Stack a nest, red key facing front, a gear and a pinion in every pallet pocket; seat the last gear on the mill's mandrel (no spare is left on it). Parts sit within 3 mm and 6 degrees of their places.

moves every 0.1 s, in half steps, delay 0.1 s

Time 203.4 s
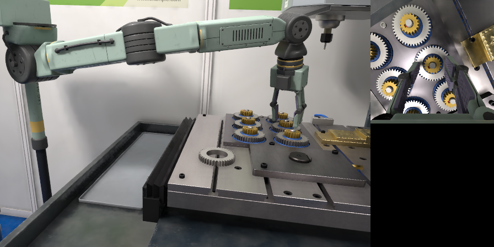C517 R574549444515597519578500438052e477503422

R442482450487476499537
R423498435480464499500
R418508433478454498500
R418512431477450500500
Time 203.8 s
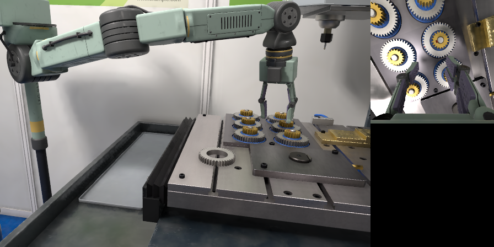C517 R562546433514598511589493455059e468499409

R420514432475450503500
R417514429476448505500
R418514431477448507500
R418514431478450509500
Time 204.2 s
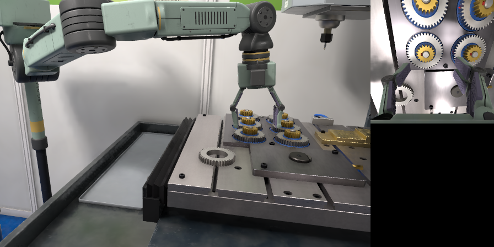C517 R545548418511599498599488492089e454495393

R420516432476450511500
R421514434478454511500
R427512440483460511500
R443510453488474509500
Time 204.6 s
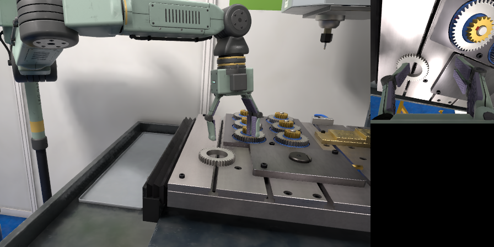C517 R528551404509599486596496527089e440493383

R461508466493488505500
R481504484
hold
R500500500
